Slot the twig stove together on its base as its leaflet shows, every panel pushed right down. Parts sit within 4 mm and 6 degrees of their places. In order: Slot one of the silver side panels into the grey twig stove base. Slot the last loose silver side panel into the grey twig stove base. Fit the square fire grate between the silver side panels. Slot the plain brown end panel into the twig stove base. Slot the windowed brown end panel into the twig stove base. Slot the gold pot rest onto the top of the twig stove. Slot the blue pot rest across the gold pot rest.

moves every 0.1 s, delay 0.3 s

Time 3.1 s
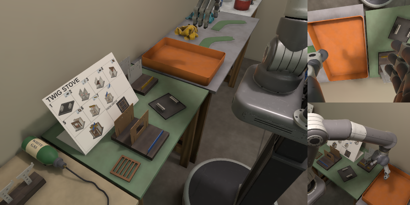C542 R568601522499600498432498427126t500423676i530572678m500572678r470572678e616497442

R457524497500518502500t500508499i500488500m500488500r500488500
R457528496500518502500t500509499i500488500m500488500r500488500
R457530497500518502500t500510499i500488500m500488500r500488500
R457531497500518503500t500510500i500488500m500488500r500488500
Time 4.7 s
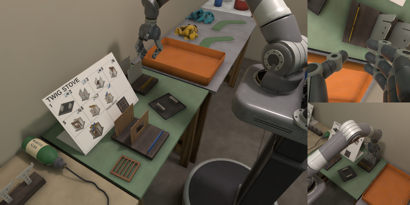C542 R491649516490599503405490530033t500467676i530523678m500523678r470523678e573526472

R480504499501508502500t500505500i500501500m500501500r500501500
R491502500501504501500i500501500m500501500r500501500
R498501502t500506498i500497499m500497499r500497499
Rt500501500i500501500m500501500r500501500
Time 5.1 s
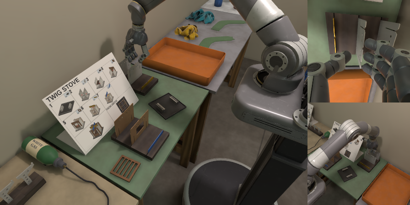C542 R476653514489599506414487550024t500473675i530520678m500520678r470520678e560534470

Ri500501500m500501500r500501500
R500499499t500499501
hold
R500500500
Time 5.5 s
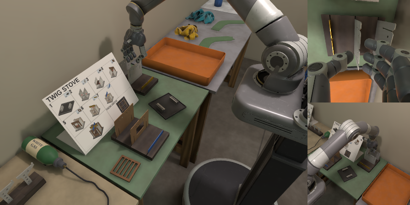C542 R474654515489599507416486552020t500477675i530520678m500520677r470520677e558535470

hold
R499504502
R498509504
R498514505t500505500i500496500m500496500r500496500
R498516504
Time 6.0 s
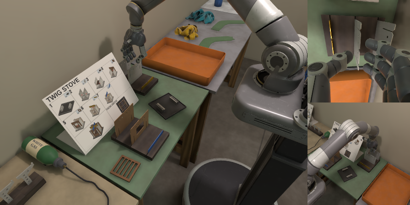C542 R474653515488599507415486552023t500476676i530522678m500522678r470522678e558535469

R499518502i500496500m500496500r500496500
R499520501t500505500i500496500m500496500r500496500
R500521501t500505500i500496500m500496500r500496500
R500519500i500496500m500496500r500496500
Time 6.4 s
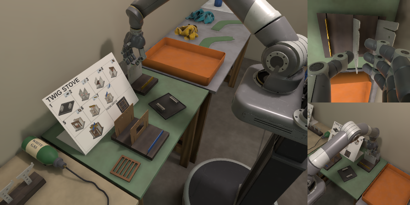C542 R474659516489599507415487552017t500479676i530519678m500519678r470519678e556539471

R501513500t500505500i500496500m500496500r500496500
Rt500505500i500496500m500496500r500496500
R500500500i500496500m500496500r500496500
Rt500505500i500496500m500496500r500496500
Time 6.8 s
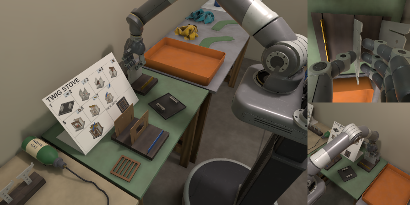C542 R473668517489599507415487552008t500484676i530515678m500515678r470515678e553545473

R500500500t500499500i500496500m500496500r500495500
Rt500504498i500499499m500499499r500499499
Rt500512494i500495497m500495497r500495497
R500500500t500521490i500492496m500492496r500492496
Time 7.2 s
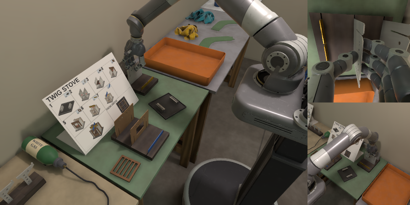C542 R473669517488599507415486552000t500488676i530511678m500511678r470511678e553545473

R500497500t500522489i500490496m500490496r500490496
R500492500r500489496
R500485500i500489495m500489495r500489495
R501480500t500519490
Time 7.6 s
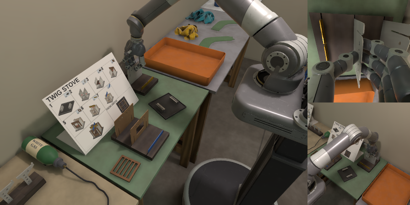C542 R473670517488599507415486552000t500490675i530510677m500510677r470510677e553545473

R502476498500499500500e510486498
R507477494500496500500
R514481489500491500500
R521488484500487500500
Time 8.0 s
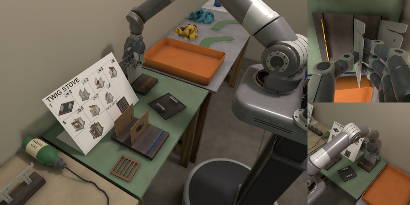C542 R473664517488599507415486552000t500490675i530510677m500510677r470510678e555542472

R526494479500484500500
R530498477500483500500
R530499476499482500500
R530499476499482500500
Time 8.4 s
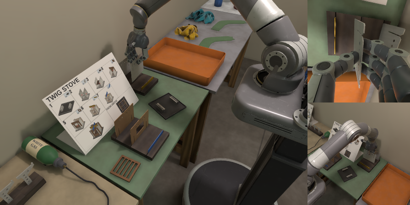C542 R479656512487599506410485540000t500490675i530510677m500510677r470510677e562533471

R530499477499482500500
R530500477499482500500
R530500476499482500500
R530500476499482500500
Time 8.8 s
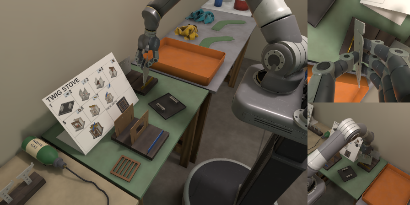C542 R492655501485599503402485514000t500490675i530510677m500510677r470510677e573524470

R530502477500482500500
R530504477499482500500e523494502
R529505476499482500500e523496504
R529506477499482500500e520496502
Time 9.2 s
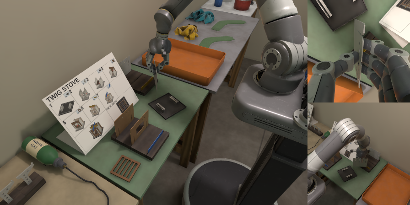C542 R506655491484599498402484486000t500490675i530510677m500510677r470510677e583518469

R529506477499482500500
R527506478499484500500
R523504482499487500500
R516503488499490500500
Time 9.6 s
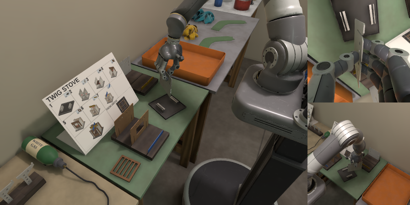C542 R519658480485599494410484459000t500490675i530510677m500510677r470510677e593515469

R509501493500494500500
R504501497
R501500499
hold
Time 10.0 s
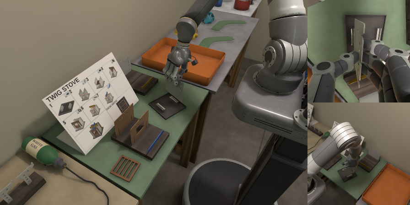C542 R529660472486598490421483441000t500490675i530510677m500510677r470510677e599513469

hold
hold
R500505501499500500500
R500511503
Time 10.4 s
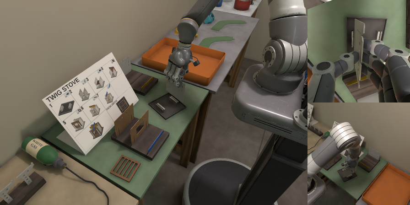C542 R530660471486599490422483440000t500490675i530510677m500510677r470510677e599513469

R500513503
R499512502500499501500
R499512501
R500512501
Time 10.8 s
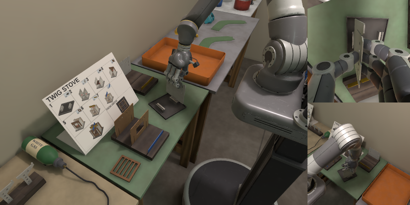C542 R530663472486598489422482440000t500490675i530510677m500510677r470510677e598515471

R500512500
R500510499
hold
R500501501
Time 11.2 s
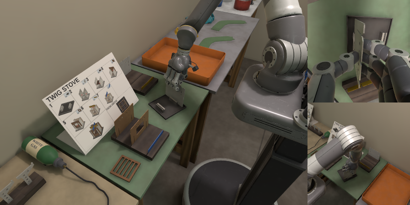C542 R530669473486598488423482439000t500490675i530510677m500510677r470510677e595519474

hold
hold
Rt500509496i500494498m500494498r500494498
R499500501t500501500i500499500m500499500r500499500
Rt500499500i500501500m500502500r500501500
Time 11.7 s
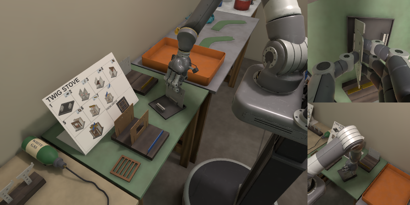C542 R530671472486598489423482439000t500491675i530510677m500510677r470510677e594520475

R499500501t500498500i500503500m500503500r500503500
R500496500t500497499i500504499m500504499r500504499
R500490500t500501500i500499500m500499500r500499500
R500478500t500493500i500505500m500505500r500505500
R498467501500501500500t500492501r500505501
R492465505500504500500i500505500m500505500
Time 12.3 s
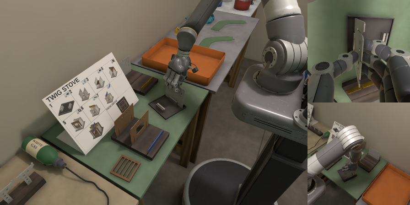C542 R530670473486598489423482439002t500488675i530513677m500513677r470513677e594519474

R484470512500508500500r500503500
R474482520499512500500i500502501m500502501r500502500
R465493526499516500500
R460499528499518500500t500499500
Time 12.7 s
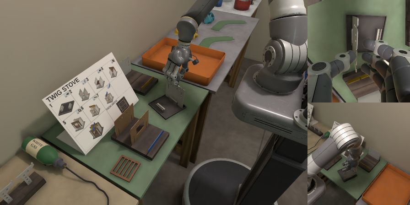C542 R529657474485598490421482441013t500481676i530517677m500517677r470517678e600513468

R459500529500519501500
R460500530501519501500e475515509
R460500530501519501500
R459502530500519501500
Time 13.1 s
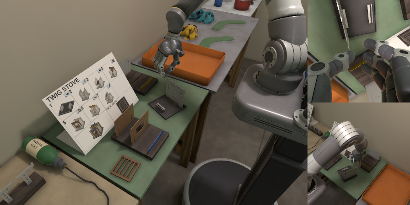C542 R514653484483598492410482461017t500479676i530519678m500519678r470519678e593515470

R459503530500519501500
R459504530501519501500
R460504530502519501500
R459504530501519501500
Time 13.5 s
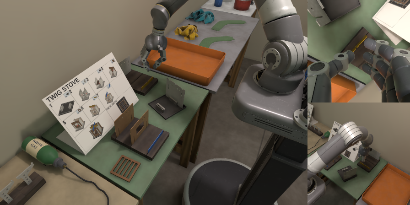C542 R496653498481598497402481490017t500479676i530519678m500519678r470519678e581523474

R459504530501519501500
R459504530501518501500
R460503529502518501500
R465502526502516501500
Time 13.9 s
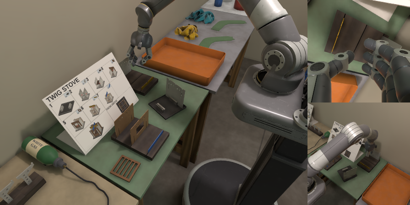C542 R478655511481598502404481519017t500479676i530519678m500519678r470519678e566533475

R471502521501513501500
R482501514501509501500
R492500507
R498499502501501501500
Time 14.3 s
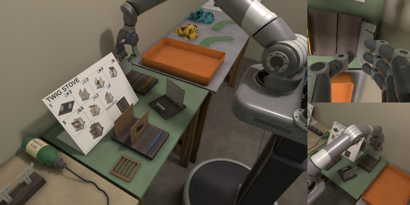C542 R460656524482598508412480543017t500479676i530519678m500519678r470519678e552548474

hold
hold
R500507500501500500500t500505500i500495500m500495500r500496500
R500515500i500494500m500494500r500495500
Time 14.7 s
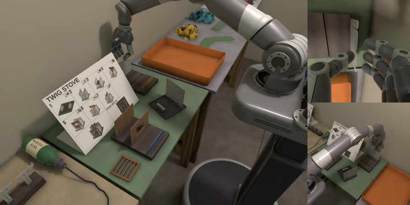C542 R455656527482598510416480551017t500479676i530519678m500519678r470519678e547555473

R500521500t500505500
R499522501t500505500i500494500m500494500r500495500
R500521500t500505500i500494500m500494500r500495500
R500517500t500505500i500494500m500494500r500495500
